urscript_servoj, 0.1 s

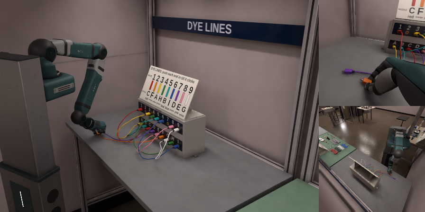R joints 2 92 124 -84 47, 385 26 15, 34 43 -84, 79 -61 0, 2, tips 16 35 125, 16 59 126, 6 44 69. Torso joints 904. Base. Camera -794 -1073 737, 81 47 -34, 50 -87 -1
servoj([0.0270, 1.6037, 2.1709, -1.4734, 0.8278])
rq_move(250)
set_thumb([0.016, 0.035, 0.125])
set_index([0.016, 0.059, 0.126])
set_middle([0.006, 0.044, 0.069])
set_torso([0.904])
set_base([0.000, 0.000, 0.0000])

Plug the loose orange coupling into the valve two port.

servoj([0.0304, 1.7395, 2.0852, -1.6691, 1.0444])
rq_move(255)
set_thumb([0.016, 0.040, 0.123])
set_index([0.017, 0.054, 0.125])
set_middle([0.006, 0.044, 0.068])
set_base([0.000, 0.000, 0.0001])
